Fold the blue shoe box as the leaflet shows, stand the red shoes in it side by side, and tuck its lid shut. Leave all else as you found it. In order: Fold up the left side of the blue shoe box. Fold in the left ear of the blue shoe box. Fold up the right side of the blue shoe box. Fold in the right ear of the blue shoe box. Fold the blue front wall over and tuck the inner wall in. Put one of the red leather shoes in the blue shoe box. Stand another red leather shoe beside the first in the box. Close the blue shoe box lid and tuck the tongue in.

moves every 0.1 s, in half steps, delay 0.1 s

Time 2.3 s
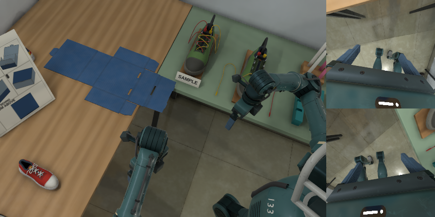C556 R600729393499600500571500570110e663706420 L518730340499600500572500569110e502707274

hold
E510503
E534509
E568518
E601527
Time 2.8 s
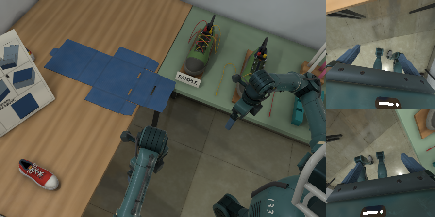C556 R600729393499600500571500570110e663706420 L518730340499600500572500569110e502707274

E622532
E626533
E611530
E582522
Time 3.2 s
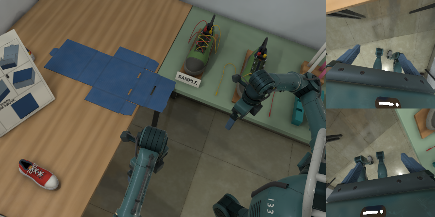C556 R600729393499600500571500570110e663706420 L518730340499600500572500569110e502707274

hold
hold
hold
hold
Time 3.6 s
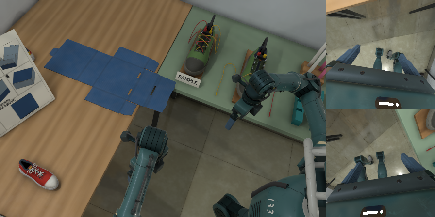C556 R600729393499600500571500570110e663706420 L518730340499600500572500569110e502707274

hold
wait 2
E493504
E473517
E441537
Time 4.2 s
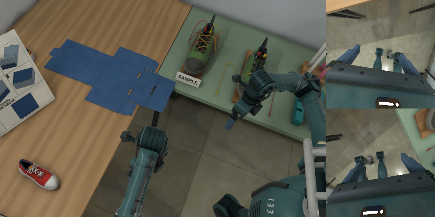C556 R600729393499600500571500570110e663706420 L518730340499600500572500569110e502707274

E406559
E379576
E364586
E364586
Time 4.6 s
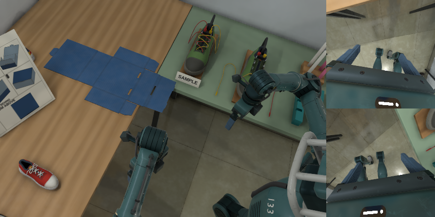C556 R600729393499600500571500570110e663706420 L518730340499600500572500569110e502707274

E380576
E409557
E446534
hold
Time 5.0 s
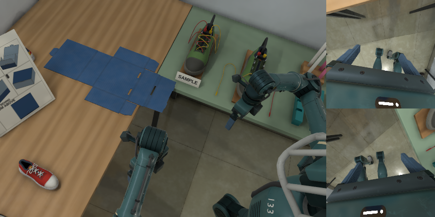C556 R600729393499600500571500570110e663706420 L518730340499600500572500569110e502707274

hold
hold
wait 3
R500498500 L500498500
R500492500e500492500 L500492500e500492500
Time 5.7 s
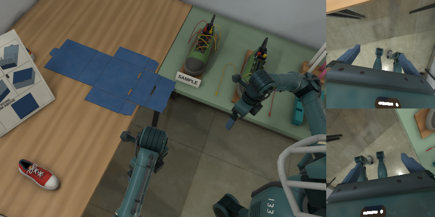C556 R600729393499600500571500570110e663706420 L518730340499600500572500569110e502707274

R500478500e500478500 L500478500e500478500
R500462500e500464500 L500462500e500464500
R500450500e498454499 L500450500e499454502
R500450500e497454501 L500450500e501454503
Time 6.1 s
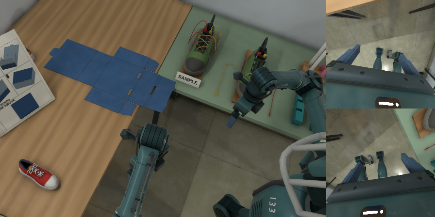C556 R600723393499600500571500570110e662699420 L518724340499600500572500569110e502700274

R500456500e498458499 L500456500e499458502
R500464500e500464500 L500464500e500464500
R500472500e500470500 L500472500e501470498
R500466500e500466500 L500466500e500466500
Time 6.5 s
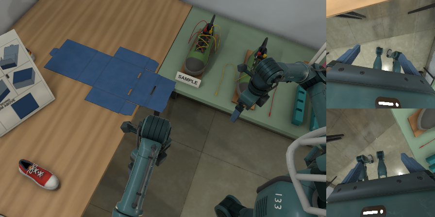C556 R600714393499600500571500570110e662691420 L518715340499600500572500569110e502692274

R500458500e500458500 L500458500e500458500
R500456500e500456500 L500456500e500456500
R500458500e500456500 L500458500e500458500
R500462500e500460500 L500462500e500460500
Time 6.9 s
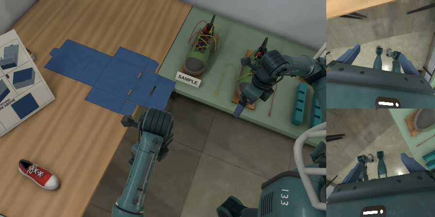C556 R600705393499600500571500570110e662682420 L518706340499600500572500569110e502683274

R500466500e500466500 L500466500e500466500
R500474500e502472501 L498474499e501472498
Re504480500 Le500482496
L500498500
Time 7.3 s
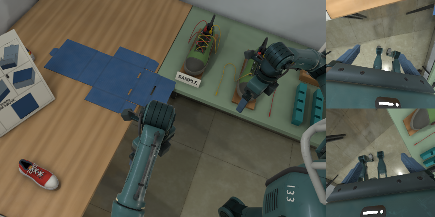C556 R600699393499600500571500570110e663676420 L518700340499600500572500569110e502677274

hold
hold
hold
hold
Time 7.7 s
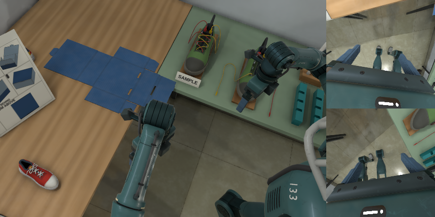C556 R600699393499600500571500570110e663676420 L518700340499600500572500569110e502677274

B504497504
B511491512
B519485522
B527479531
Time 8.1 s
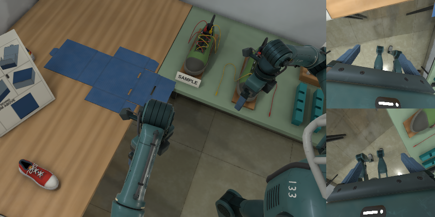C556 R597699397499600500569500572110e658676426 L516700341499600500570500571110e502677275

B534474539
B540470544
B543468547
B544467549
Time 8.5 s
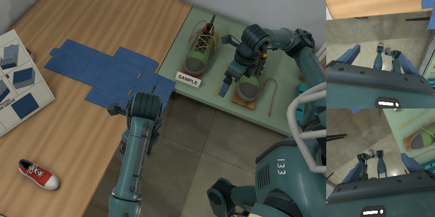C556 R581699413499600500560500580110e638676448 L508700347499600500561500579110e503677279

B544467549
B542468547
B538472542
B533476537
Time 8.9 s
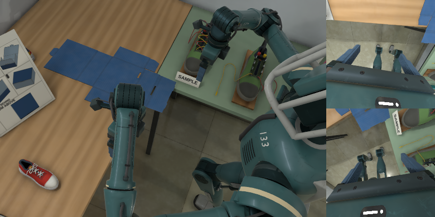C556 R562699427499600500548500588110e614676470 L498700352499600500549500587110e503677284

B525481529
B517486520
B509493510
hold
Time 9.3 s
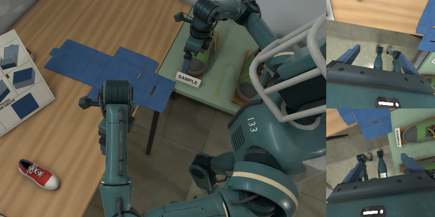C556 R552699433500600500542500591110e601676479 L494700354499600500544500590110e502677286

hold
hold
hold
hold
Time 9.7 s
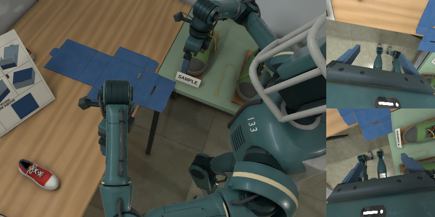C556 R552699432499600500542500591110e601676479 L494700353499600500544500590110e502677286

hold
hold
E508490
E528466
E552436
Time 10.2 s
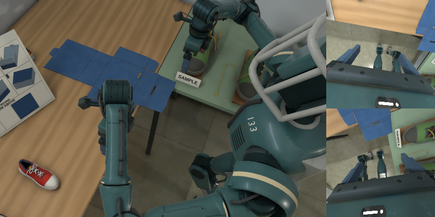C556 R552699432499600500542500591110e601676479 L494700353499600500544500590110e502677286

E570415
E570415
E552436
hold
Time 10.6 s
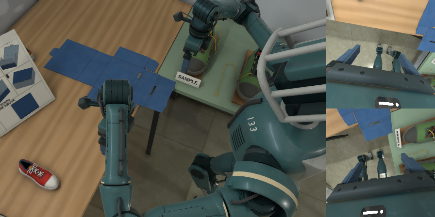C556 R552699432499600500542500591110e601676479 L494700353499600500544500590110e502677286

hold
hold
hold
hold
hold
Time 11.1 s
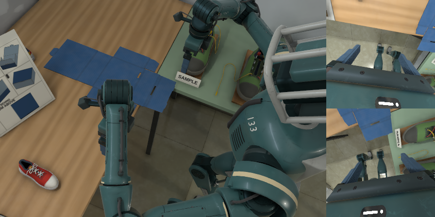C556 R552699432499600500542500591110e601676479 L494700353499600500544500590110e502677286

hold
B505500495
B518499483
B534497469
B547495458
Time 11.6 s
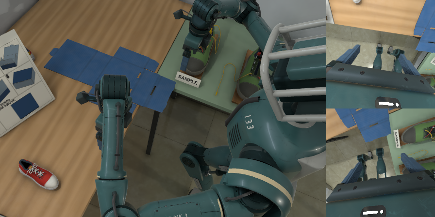C556 R550698438499600500546500589110e601676483 L488700362499600500548500588110e493677295

B554494452
B555494450
B551495454
B541496463
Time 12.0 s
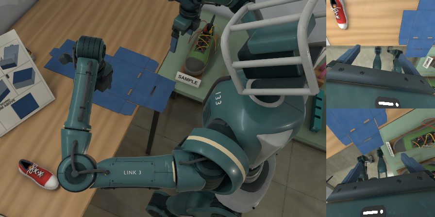C556 R544699460499600500559500581110e601676496 L472700393499600500560500580110e467677325

B526497477
B510499491
hold
hold
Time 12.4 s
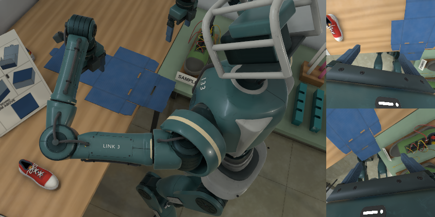C556 R543699466499600500562500579110e601676500 L468700402499600500563500578110e461677335

hold
hold
hold
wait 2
R500502497
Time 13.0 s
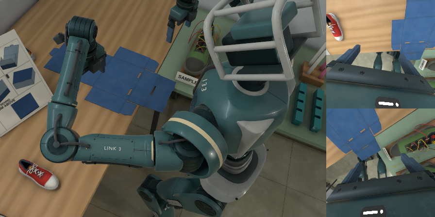C556 R543699466499600500562500579110e601676500 L468700402499600500563500578110e461677335

R501502492496498498500
R501504486492498499500
R502506480486498499500
R504508473482496497500e506500501
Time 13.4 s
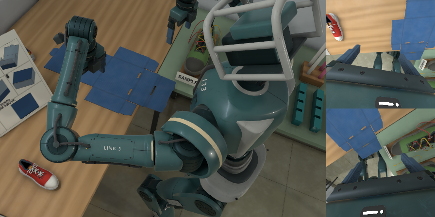C556 R543700463500600494561504579110e601677500 L468700402499600500563500578110e461677335

R504508463479496497500
R506506457476496496500e503504500
R508504450469496494500e506504501
R510502443465496492500
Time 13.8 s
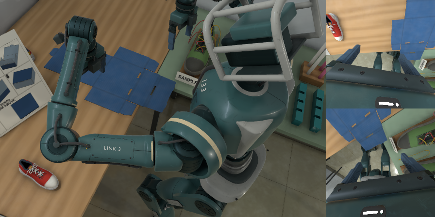C556 R545701454504597477559517579110e602678500 L468700402499600500563500578110e461677335

R510496437461496493500e504506499
R511490431457498492500e508504501
R512482430453502490500e510508500
R511474429449504488500e507512499
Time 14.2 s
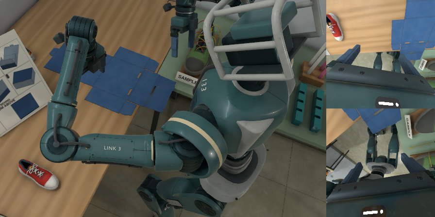C556 R547699440511585448560536572110e603679500 L468700402499600500563500578110e461677335

R510462427445506486500e510508500
R506452428442508483500e508510501
R501440435438512481500e510510500
R494430443436516475500e510514500
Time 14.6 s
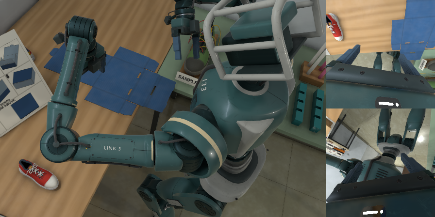C556 R549689425516554417569554548110e605681500 L468700402499600500563500578110e461677335

R484420456436520472500e513512500
R475416469433522469500e512514498
R462414485434526467500e512514498
R447416502434530461500e514514499
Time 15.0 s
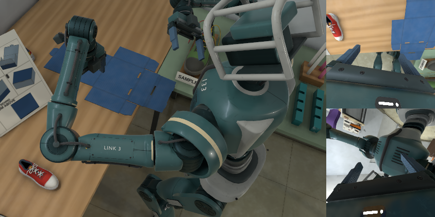C556 R544671418508508401586550510110e607684500 L468700402499600500563500578110e461677335

R436422519435532455500e514514499
R424434537434532451500e514514499
R415452554434534445500e513514497
R405472570438536440500e516514497
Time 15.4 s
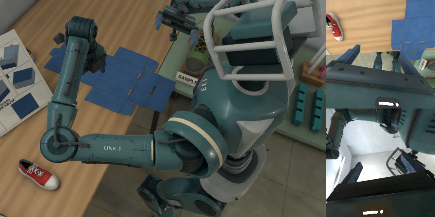C556 R528657425478464409596511473110e610686499 L468700402499600500563500578110e461677335

R400498580439534436500e514514499
R398526587441532432500e513512497
R397556592442532426500e510512497
R400586595444532419500
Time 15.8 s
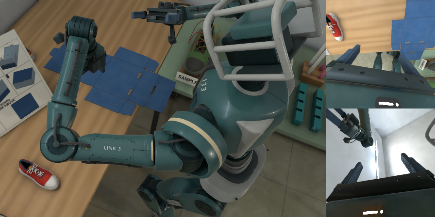C556 R506661443437453439577450459110e612688499 L468700402499600500563500578110e461676335

R403618593446528412500e500516497
R408640586451526409500
R419644569460522414500
R433636557466520421500
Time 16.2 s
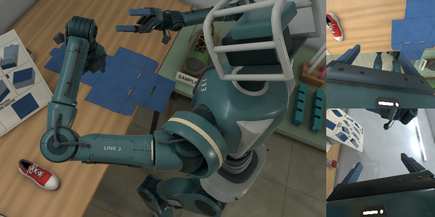C556 R486689460407488465522406475110e610692498 L468700402499600500563500578110e461677335

R444620549472516428500e458512496
R452604542477516431500
R460588536482514437500
R468580534483516442500e446506490
